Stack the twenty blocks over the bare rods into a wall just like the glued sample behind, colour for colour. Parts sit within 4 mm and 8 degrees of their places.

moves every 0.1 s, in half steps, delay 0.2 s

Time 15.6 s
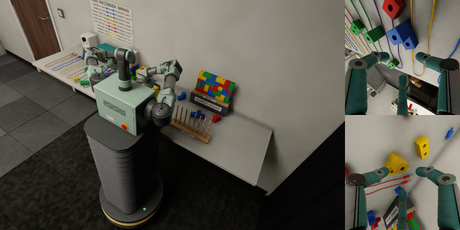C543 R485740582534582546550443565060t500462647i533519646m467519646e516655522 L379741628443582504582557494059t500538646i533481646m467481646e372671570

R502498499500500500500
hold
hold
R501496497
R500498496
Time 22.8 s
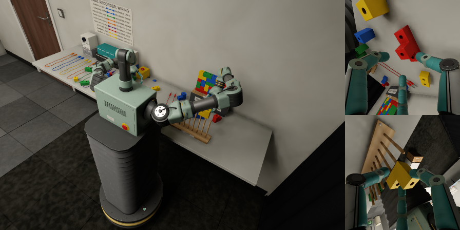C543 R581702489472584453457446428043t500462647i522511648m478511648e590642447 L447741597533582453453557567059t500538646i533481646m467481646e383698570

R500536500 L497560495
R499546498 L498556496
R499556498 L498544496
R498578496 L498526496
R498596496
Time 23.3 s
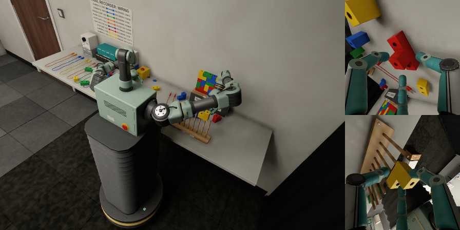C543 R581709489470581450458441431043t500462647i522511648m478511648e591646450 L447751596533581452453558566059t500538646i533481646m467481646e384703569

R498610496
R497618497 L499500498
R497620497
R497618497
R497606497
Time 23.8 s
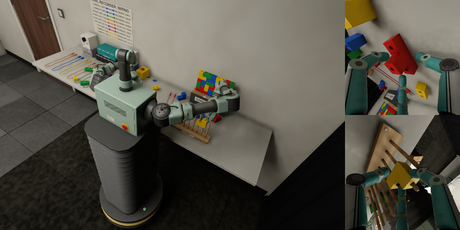C543 R581730489469581449458441431043t500462647i522511648m478511648e593659452 L447753596533581452453558567059t500538646i533481646m467481646e384704568

R497590497
R497566499
R497544499
R497524499
hold
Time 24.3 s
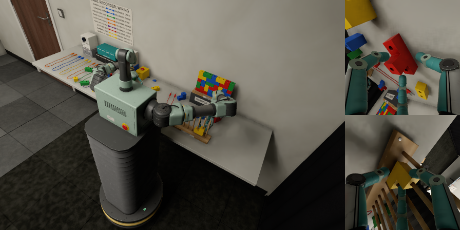C543 R581747489469581449458441431043t500462647i523511648m478511648e593669455 L447753596533581452453558567059t500538646i533481646m467481646e384704568

hold
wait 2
R498498496 Li490505501m510505501
hold
Li490506500m510506500
Li491505499m509505499
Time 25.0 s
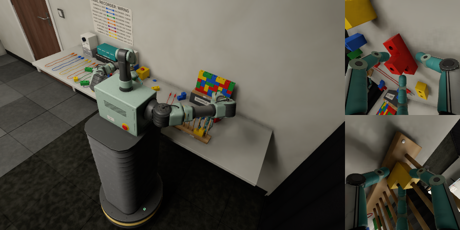C543 R581748489470581450458441431043t500462647i523511648m478511648e593670455 L447753596533581452453558567054t500538646i529483647m471483647e384704568

Li493504499m511506498
Li489506498m512506498
Li487506498m513506498
Li485505497m515506496
Li482505495m518506494
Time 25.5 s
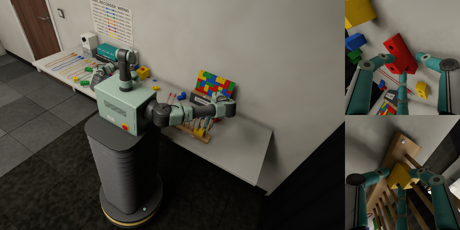C543 R581748489469581450458441431043t500462647i523511648m478511648e593670455 L447753596533581452453558566043t500538646i523489648m477489648e384704568

Li480505492m520505492
Li479503492m521504492
hold
hold
R497498499i498500499m502500499 L499498498
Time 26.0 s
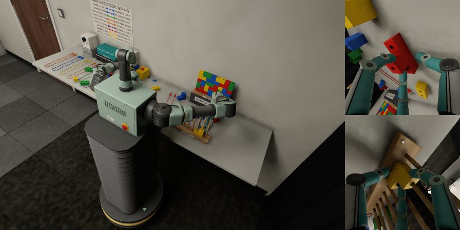C543 R581748489469581450458441431043t500462647i523511648m478511648e593670455 L447753596533581452453558566042t500538646i522489649m478489649e384704568

R498498501i499500500m501500500 L499490498
R502498504t500498500i501501500m499501500 L499478498
R503496507t500497500i501501500m498501500 L500464496
R506486508t500495500i502502499m497502499 L505448491502502499500
R506468508t500493500i508506499m492506499 L513438485502506499500
R506434508t500497500i509507499m490507499 L528434474500512500500
R505402506t500501500i507506499m493505499 L541436461500520500500
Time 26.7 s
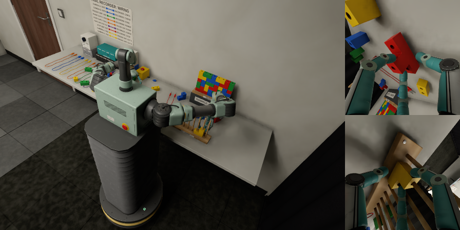C543 R581748490469581450458441431050t500458647i526513648m475513648e593669456 L447748596533582452453558567042t500538646i522489649m477490649e383701569

R502368504t500505500i503503499 L557444447500526500500
R500346500t500506500 L566456438500532500500
R499338498 L569470435500532500500
R498346496i499500500 L564482439500530500500
R497374495 L551490452500522500500
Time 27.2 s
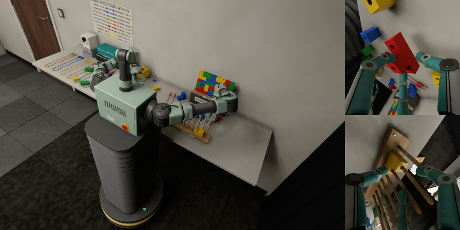C543 R582727492470581450458442431061t500461647i534519647m467518647e592655453 L456738588526582448464558573042t500538646i522489649m477490649e389698572

R495406494 L535494466500516500500e540508506
R494442492 L519496480
R493468490
R492486488
R492494488
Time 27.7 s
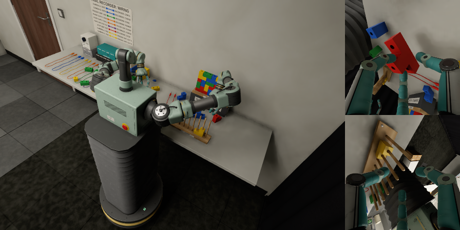C543 R582707491469581450458442431060t500462647i533519647m467519647e590644451 L464736580518582446473557577042t500538646i522489649m477490649e395699573

R493496490
R494496492
R495498494
R495498494
hold
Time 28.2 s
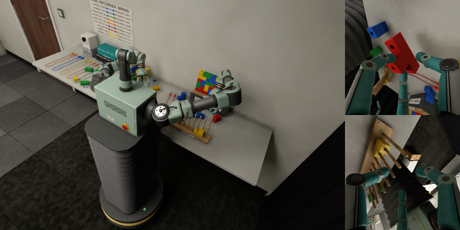C543 R581706490469581450458441431060t500462647i533519647m467519647e590644450 L465736580518582445473558577042t500538646i522489649m477490649e396699573

hold
hold
hold
B500498496
B499491483
B497481465
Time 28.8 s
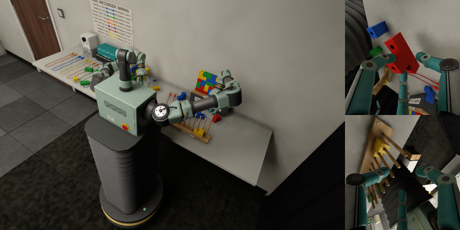C543 R581706489469581450458441431060t500462647i533519647m467519647e591644449 L465736580518582445473558577042t500538646i522489649m477490649e396699573

B495473448
B494467438
B493465433
B494466436
B495472446
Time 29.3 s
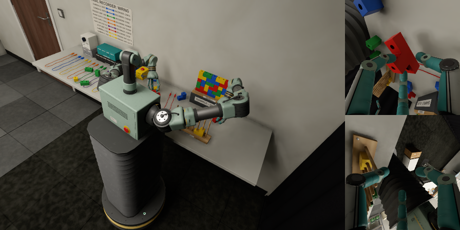C543 R594706460462581455448441438060t500462647i533519647m467519647e598644414 L494736568509582443486558581042t500538646i522489649m477490649e429699572

B496480461
B498489479
R491494509 L492500506
hold
hold
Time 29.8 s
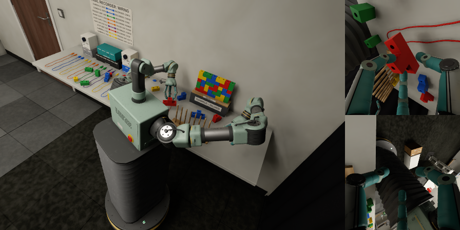C543 R602706431456581462439441446060t500462647i533519647m467519647e599644391 L519736553501582443498557582042t500538646i522489649m477490649e450699568

hold
hold
hold
hold
hold
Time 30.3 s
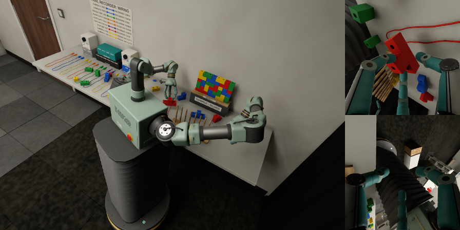C543 R602706432456581461439441447060t500462647i533519647m467519647e599644391 L519736554501582443498558582042t500538646i522489649m477490649e451699568

hold
hold
hold
hold
L498484496
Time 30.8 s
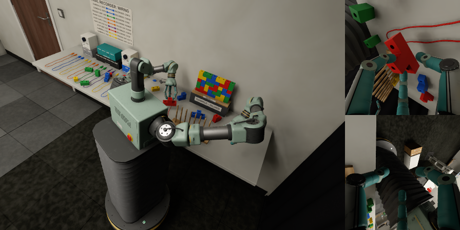C543 R602706432456581461439441447060t500462647i533519647m467519647e599644392 L518736554501582442498558582042t500538646i522489649m477490649e451699568

L498466496
L504434489500504500500
L511402477500510500500
L527370450500520500500
L544352423500530500500
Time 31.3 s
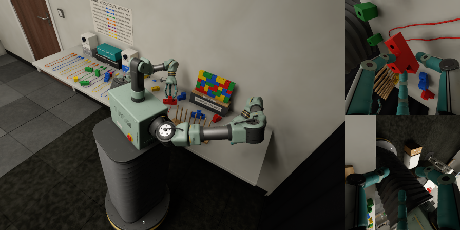C543 R602706432456581461439441447060t500462647i533519647m467519647e599644392 L520727552500582443500557582042t500538646i522489649m477490649e452695569

L560358397500540500500
L572378379500546500500
L577414367500550500500
L578446365502552499500
L573472372502550499500
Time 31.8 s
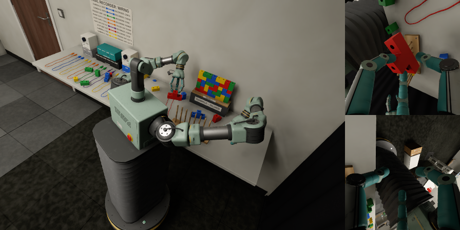C543 R602706432456581461439441447060t500462647i533519647m467519647e599644392 L531704532485582445522557579042t500538646i522489649m477490649e471680567

L563486385500544500500
L548494409500534500500
L532496437499524498500
L516498464499514498500
hold
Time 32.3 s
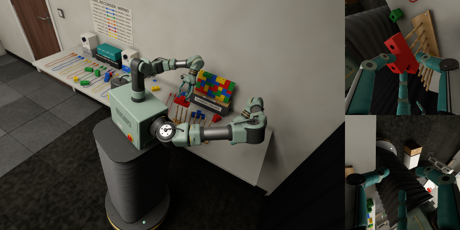C543 R603706432456581461439441446060t500462647i533519647m467519647e599644392 L542702514471582451540557572042t500538646i522489649m477490649e492673557

hold
hold
hold
hold
L497506499496502502500
L497516499493504503500
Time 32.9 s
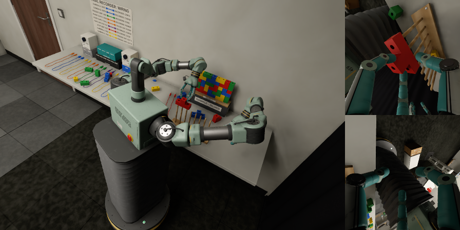C543 R602706432456581461439441446060t500462647i533519647m467519647e599644392 L543702512471582451543557570042t500538646i522489649m477490649e494673555

L496526500493506503500
L496534500495504503500
L496544500
L496556500
L496578500
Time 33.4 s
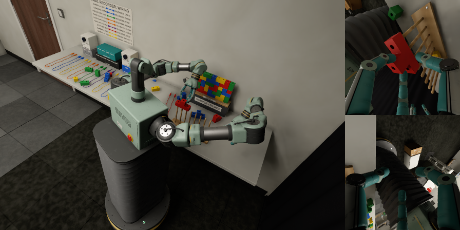C543 R602706432456581461439441447060t500462647i533519647m467519647e599644391 L543708512468580449543560567042t500538646i522489649m477490649e494676555

L497596499
L497612499
L497618499
L497620499
L497618499
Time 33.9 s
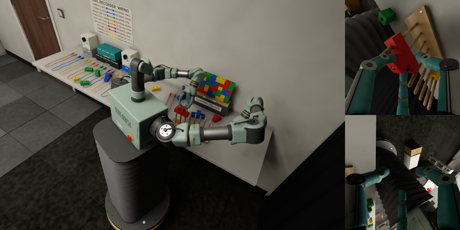C543 R602706432456581461439441446060t500462647i533519647m467519647e599644391 L543725512468580449543560567042t500538646i522489649m477490649e493687554

L497606499
L496590500e498556481
L496566500
L496544500
L496524500
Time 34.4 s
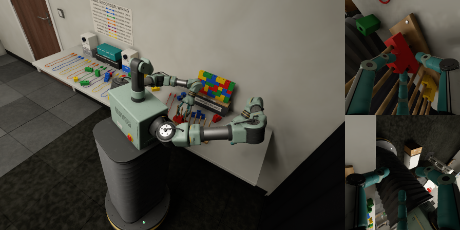C543 R602706432456581461439441446060t500462647i533519647m467519647e599644391 L543745512468580449543560567042t500538646i522489649m478490649e492699552

hold
hold
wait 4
L495498503
hold
hold
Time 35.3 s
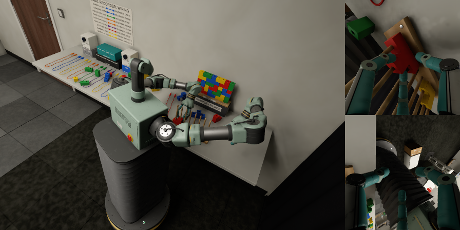C543 R602706432456581461439441446060t500462647i533519647m467519647e599644392 L543748512468580449543560567042t500538646i522489649m477490649e491701551

L496498500
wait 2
R487496506500502500500 L498500501i498500499m502500499
R475498514501506497500 Li499500500m500500501
R453500531503512497500 L500500504t500502500i501499500m499499500
R430506548504520494500 L501496506t500503500i502499500m498499500
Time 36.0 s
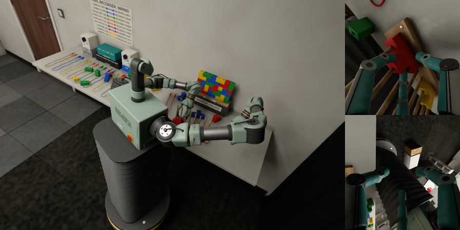C543 R601706433456581462438442447060t500462647i533519647m467519647e599644392 L543748513468580449543560567045t500538646i524489649m476489649e491701551

R406514563506526493500 L502484510t500505500i503498499m498498499
R391524575507530492500 L503466512t500508500i508494498m492494498
R381534581507534490500 L502434510t500505500i510493498m490492498
R376542584507536490500 L502402508t500501500i508494498m493494498
R374546585507536490500 L500370504t500496500i503497499
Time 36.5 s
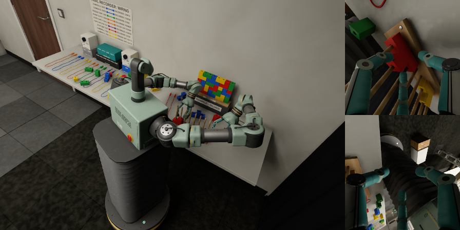C543 R586710445455584471428446455060t500462647i533519647m467519647e601652392 L544745514468580449543560567060t500546646i530484648m470484648e492698552

R372548586507536490500 L499352503t500494500
R372550586507536490500 L497358499t500494500
R370550586507536490500 L493378499500500500500m501500500
R371552588507536490500 L482414504504500498500
R373552587505536491500e494552597 L465446514509500496500
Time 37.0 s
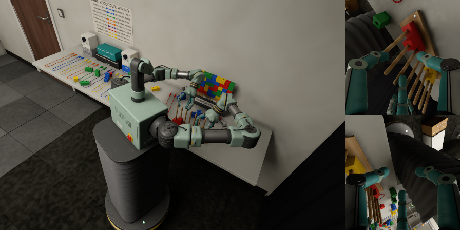C543 R563720461456588484416453472060t500462647i533519647m467519647e603663402 L544720515468580450543560568062t500539646i533481647m466481647e493683555

R373552587504536489500 L433472531519500489500e439494539
R371550588504536489500 L400486546527500483500
R371550588503536488500 L364494563537500476500
R370550586502536490500 L339500572544500471500
R370550586501536488500 L325508579547500469500
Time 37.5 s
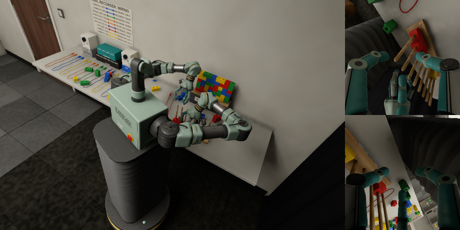C543 R540730479461592496409460491060t500462647i533519647m467519647e601673423 L532714521475588460547547574061t500539646i533481647m467481647e481680563

R374550585501536488500 L322514578549500468500
R382548579501534488500 L331518574546500472500
R395542568500530491500 L349520565544500475500
R419532553501524493500 L384516549534502482500
R443522535 L418512533525502486500
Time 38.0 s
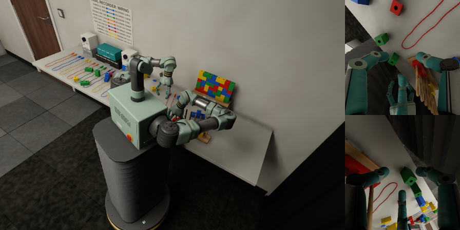C543 R515741497468595504406468513060t500462647i533519647m467519647e589682448 L498718539496600492553509584061t500538646i533481647m467481647e443678573

R469512519501510497500 L453506517
L478502506507500497500
hold
hold
hold
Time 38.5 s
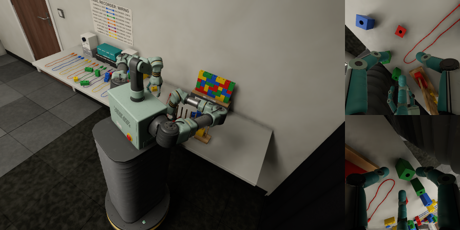C543 R510743500470595506407469519060t500462647i533519647m467519647e584684455 L490719543501600500554500584061t500538646i533481647m467481647e429677572

hold
hold
L500496496
L502496495
hold
L502496495
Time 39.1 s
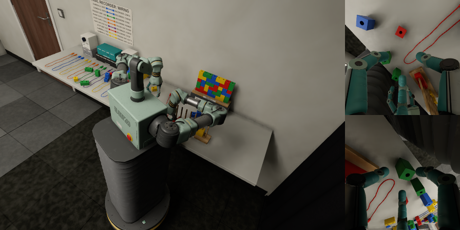C543 R509743500470595506407469519060t500462647i533519647m467519647e584684456 L490719543500600500554500584061t500538646i533481647m467481647e429677572

hold
hold
hold
R500518496
R501540497503500501500
R501552497
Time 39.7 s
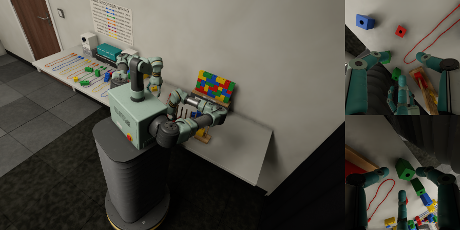C543 R510743500470595506407469519060t500462647i533519647m467519647e584685456 L490719543500600500554500584061t500538646i533481647m467481647e429677572

R501550497
R501534497
hold
R499506498
hold
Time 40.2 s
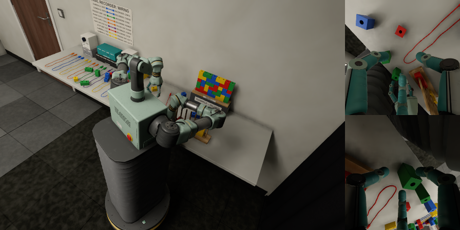C543 R510752500469595507407469519060t500462647i533519647m467519647e583691454 L490719543500600500554500584061t500538646i533481647m467481647e430677572

hold
hold
Ri492495500m509496500
Ri490494501m511494501
Ri489494500m511494500
Ri491495500m509495500
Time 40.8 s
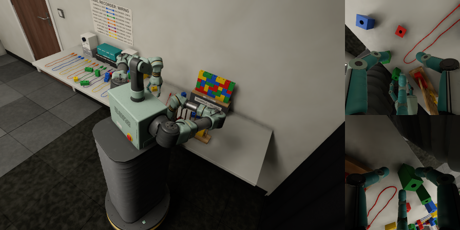C543 R510752501469595507407469519052t500462647i527516647m473516647e583691454 L490719543500600500554500584061t500538646i533481647m467481647e429677572

Ri493496499m507496499
Ri489494498m512494498
Ri486494496m515494496
Ri484494495m517494494
Ri481496493m520495492
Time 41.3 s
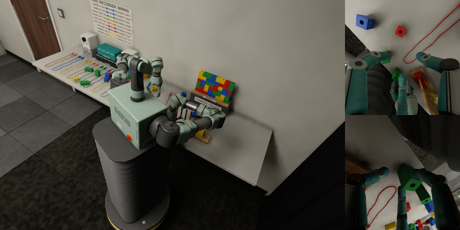C543 R510752501469595507407469518043t500462647i523510648m478510648e583691454 L490719543500600500554500584061t500538646i533481647m467481647e429677572

Ri478498492m522498492
Ri477500491m523500491
hold
hold
R500492496 L490496507498504501500
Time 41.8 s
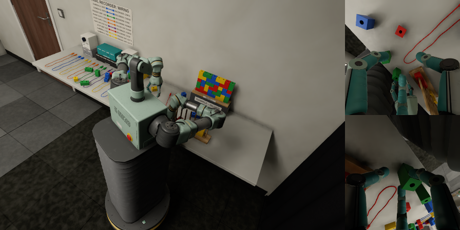C543 R510752501469595507407469518042t500462647i522511648m478511648e583691454 L490719543500600500554500584061t500538646i533481647m467481647e429677572

R500478496 L476496520497508503500
R500456496 L448496544494516505500
R501430497e509450505 L421498567490522507500
R508408494500502500500 L394498591487530510500
R520390491499504498500 L373498607486536513500
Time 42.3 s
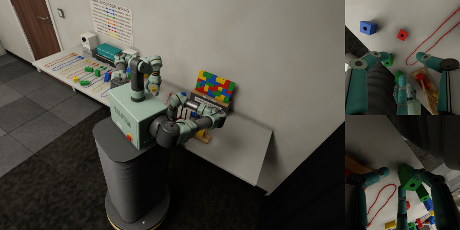C543 R510747500469595507407469519043t500462647i522511648m478511648e584688455 L485719548498600497559503581061t500538646i533481647m467481647e421676571

R545382483499506498500 L365498618485540516500
R572378474499508498500 L359498620485542516500
R599378465499510498500 L360502622486544517500
R617376462499514498500 L358508621487544519500
R626378457499516498500 L356518622488544521500
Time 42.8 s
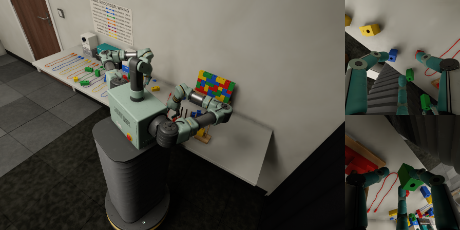C543 R519726498471595508407470523043t500462647i522511648m478511648e590672448 L460719570487599489576517563061t500538646i533481647m467481647e399670563

R629382456499516498500 L356528622488544521500
R629396456499516498500 L357536624490544522500
R630416457499514498500 L357540624492544521500
R632442457499516498500 L357542624493544523500
R632464457499516498500 L357542624496544524500
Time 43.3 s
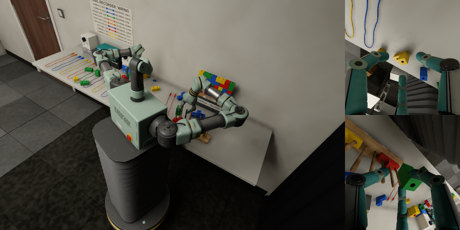C543 R543705490473596510410471532043t500462647i522511648m478511648e599658426 L433725594472595487587531537061t500538646i533481647m467481647e393670560

R632482457499516498500 L357542624497544526500
R632492457498516496500 L358542623498544525500
R632496457498516496500 L358542623498546525500
R632498457498516496500 L360542622500546524500
R622498459498514496500 L368540614502542523500
